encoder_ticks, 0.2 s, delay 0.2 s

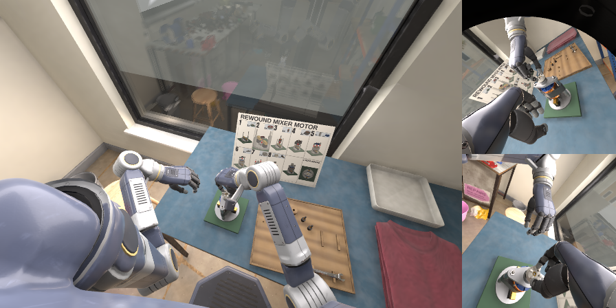R joints -41 23 -1 90 18 -81 -28, 380 146 176, 0 0 -100, 31 95 0, 10, tips 14 29 125, 15 64 125, 7 43 74, -10 40 66, -22 39 59. L joints 48 8 -2 99 52 -114 -89, 349 286 154, 10 -18 -98, -46 87 -21, 19, tips 15 -30 125, 21 -64 125, 4 -65 126, -12 -65 122, -28 -67 109. Torso joints 709. Base. Camera 104 27 765, 60 22 -77, 34 -94 0
1586,2314,2038,3074,2255,1129,1731,10,14,29,125,15,64,125,7,43,74,-10,40,66,-22,39,59,2595,2134,2025,3175,2641,749,1035,19,15,-30,125,21,-64,125,4,-65,126,-12,-65,122,-28,-67,109,709,0,0,2048

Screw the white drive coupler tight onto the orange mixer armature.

1430,2298,2016,3093,1823,1105,2425,8,15,30,124,14,65,125,7,43,74,-10,40,66,-21,39,59,2594,2135,2025,3175,2641,750,1036,19,15,-30,125,21,-64,125,4,-64,126,-12,-66,122,-27,-67,109,708,0,0,2048
